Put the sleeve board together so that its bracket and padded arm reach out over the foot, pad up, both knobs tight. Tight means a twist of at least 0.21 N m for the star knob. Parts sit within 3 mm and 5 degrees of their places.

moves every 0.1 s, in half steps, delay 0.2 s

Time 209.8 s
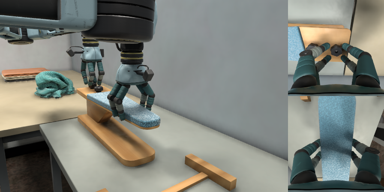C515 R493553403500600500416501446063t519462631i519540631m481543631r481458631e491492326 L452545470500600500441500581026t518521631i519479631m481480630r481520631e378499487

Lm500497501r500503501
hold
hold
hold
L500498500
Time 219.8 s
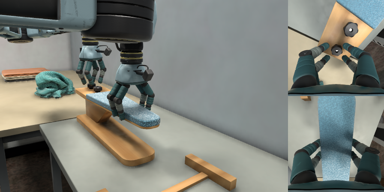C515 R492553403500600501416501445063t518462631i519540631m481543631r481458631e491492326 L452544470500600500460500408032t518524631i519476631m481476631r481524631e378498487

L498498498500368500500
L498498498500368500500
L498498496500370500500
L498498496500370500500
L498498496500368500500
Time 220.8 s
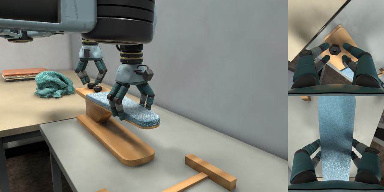C515 R492553403500600501416500445063t518462631i519540631m481543631r481458631e491493326 L452544470500600500600499492030t518523631i519476631m481477631r481524631e377498487

L498518498t500501500i500499500m500499500r500501500
L498516498
hold
L500502496502500500500r500501501
hold
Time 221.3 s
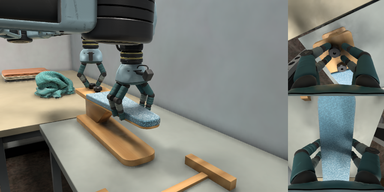C515 R492553403500600501416500445063t518462631i519540631m481543631r481458631e491493326 L452547470500600500598500518025t518521631i519480631m481480631r481521630e377498487

hold
L498498498500500500500
L496498498
L492500498
L490500496
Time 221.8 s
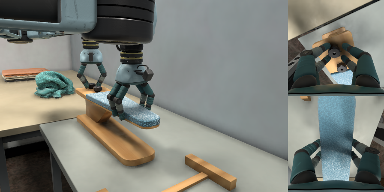C515 R492553403500600501416500445063t518462631i519540631m481543631r481458631e491493326 L452547470500600500598500518026t518521631i519479631m481479631r481521631e377498487

hold
hold
hold
Lt500496500i500504500m500504500r500494499
hold
Lt500496500i500504500m500504500r500495500
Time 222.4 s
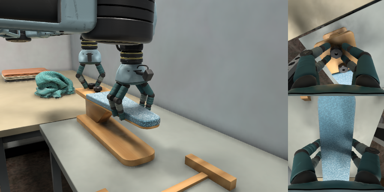C515 R492553403500600501416500445063t518462631i519540631m481543631r481458631e491493326 L451548470500600500598500518026t518521631i519479631m481479631r481521631e376497487

Lt500496500i500504500m500504500r500496500
Lt500496500i500504500m500504500r500496500
Lt500496500i500504500m500504500r500495500
Lt500496500i500504500m500504500r500501500
Lt500501500i500504500m500504500r500501500
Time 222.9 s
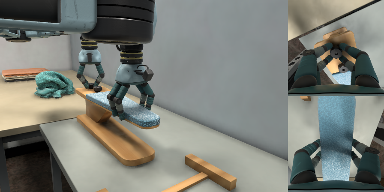C515 R492553403500600501416500445063t518462631i519540631m481543631r481458631e491493326 L451548470500600500598500518015t518515631i519484631m481485631r481515631e376497487

L498498498500506500500t500496498i500505498m500505498r500493497
L498500498500518500500t500487494i500518491m500518491r500478490
L500500498500532500500t500482491i500525486m500525486r500471485
L498500496502548500500
L498498496502558500500t500485493i500524487m500525486r500473485
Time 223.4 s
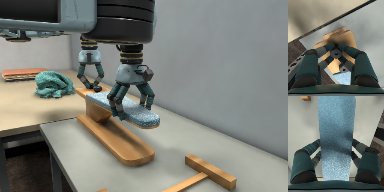C515 R492553403500600501416500445063t518462631i519540631m481543631r481458631e491493326 L451548470500600500599500512005t519511630i519490630m481489630r481512630e376497487

L498496498500564500500t499484492i500527483m500526484r500472482
L500496498500566500500t498483491i500531480m500527482r500469479
L500496498500568500500t498483491m500527482r500468479
L500496498500558498500
L500496498500538498500
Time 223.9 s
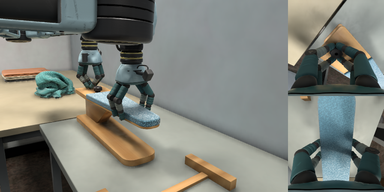C515 R492553403500600501416500445063t518462631i519540631m481543631r481458631e491493326 L450548470500600500596500470000t521507628i519490629m481494628r481510630e376497487

hold
hold
hold
hold
L500492498t496488493i500527484m500518487r500478485
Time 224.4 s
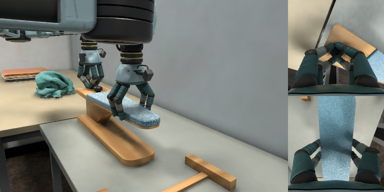C515 R492553403500600500416500446063t518462631i519540631m481543631r481458631e491493326 L450548470501600500587499451000t522505628i519490629m481498627r481505628e376497487

L500486498t496490495i500523487m500514490r500481488
L500480498t496493497i500520490m500511493r500484491
L498472496500498500500t497493497i500518491m500510494r500486492
L496472496500490500500t497496498i500513494m500505497r500490495
L496474498500480500500t497503500i500502499m500494501r500502499
L496478500500468500500t497516502i500486501m500479503r500518502
L498484502500460500500t497509502i500492502m500485503r500511502
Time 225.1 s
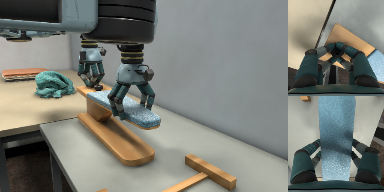C515 R493552403500600501416500446063t518462631i519540631m481543631r481458631e491493325 L451546469501600500588499452001t522507629i519490630m481497628r481506629e376497487

L502490508500454500500t497517501i500482502m500478502r500521501
L501498516500452500500t497512500i500489501m500488501
L503506522500452500500t499508500i500492500r500509500
L501510522500454500500t500501500r500502500
L501508514500468500500r500499500
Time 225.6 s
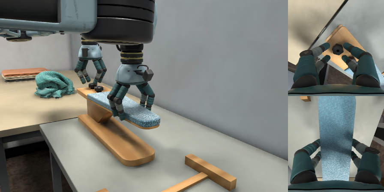C515 R493553403500600501416501446062t519461631i519540631m481543631r481457631e491493326 L451544471501600500598500478036t519527631i519475631m481475631r481527631e376497487

Lt500498500
L498500500t500499500r500499500
hold
hold
hold
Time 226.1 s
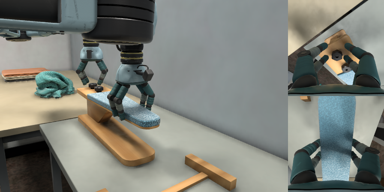C515 R493553403500600500416500446063t519461631i519540631m481543631r481457631e491493326 L451545475500600500600500499039t518528631i519472631m481472631r481528631e376497487

L502504498t500499500i500501500m500501500r500498500
L506508498
L506514498t500495499i500507499m500507499r500493499
L502514496t500499500i500501500m500501500r500499500
L498510496t500495499i500507498m500507498r500493498
Lt500501500i500499500m500499500r500501500
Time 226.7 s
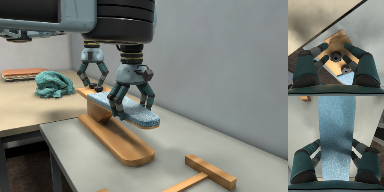C515 R493553403500600500416500446063t519461631i519540631m481543631r481457631e491493326 L452547475500600500600500499034t518525631i519475631m481475631r481525631e377497487

L498500498t500501500
Lt500496501i500503501
Lt500496500
Lt500495500
Lt500495500i500505500
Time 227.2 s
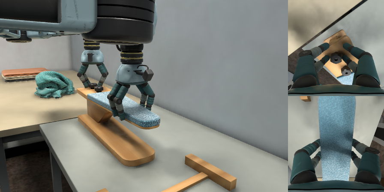C515 R493553403500600500416500446063t519461631i519540631m481543631r481457631e491493326 L452548475500600500600500499029t518523631i519477631m481475631r481525631e376498487

Lt500495500i500505500
Lt500495500i500505500
Lt500495500i500505500
Lt500495500i500505500
Lt500495500i500505500
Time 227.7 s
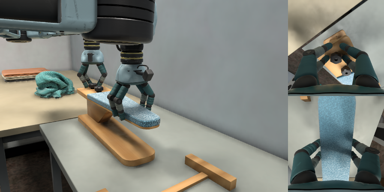C515 R493553403500600500416500446063t519461631i519540631m481543631r481457631e491493326 L452548475500600500600500499015t518515631i519484631m481475631r481525631e376498487

Lt500495500i500505500
Lt500495500i500505500
Lt500495500i500505500
Lt500496500i500505500
Lt500494497i500509496m500510498r500490498
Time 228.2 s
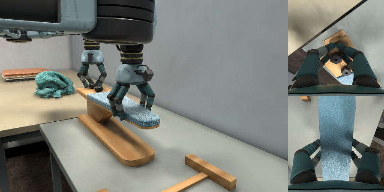C515 R493553403500600500416500446063t519461631i519540631m481543631r481457631e491493326 L452548475500600500600500499000t518508631i519491631m481475631r481525631e376498487

Lt500498499i500503499m500504500r500496500
Lt500498500m500504501r500501501
Lt500491497i500514494m500512497r500488497
Lt500482490i500526484m500526489r500473489
Lt500476484i500536474m500536481r500462480
Li500535474m500535481
Lt500478485r500464481
hold
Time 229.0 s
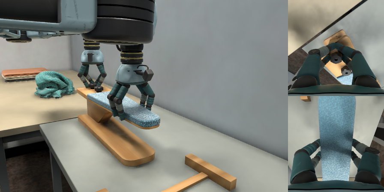C515 R493553403500600500416500446062t519461631i519540631m481543631r481457631e491493326 L452548474500600500600500499000t518504630i519494631m481479631r481522631e376498487

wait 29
L500498498500510500500
L502498498500518500500
L502498498500526500500
L504498498500528500500
L504498498500530500500
L504498496500532500500
